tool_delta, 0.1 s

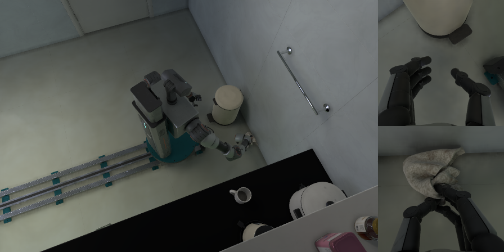R 538 2268 816, 39 91 16, 40 -1 -92, 0, tips 0 -8 144, 23 -7 142, 0 10 149, -23 -10 140. L 93 2155 1175, 50 87 -3, -28 13 -95, 40, tips 0 30 145, 23 -28 147, 0 -28 146, -23 -28 146. Base. Camera 2329, 1 92 40, 100 -1 0

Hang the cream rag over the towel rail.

R511497467501501498499t500526484i500494497m500477489r500499499 L500500500500500500501t500500500i500501500m500500500r500499500 B500500500
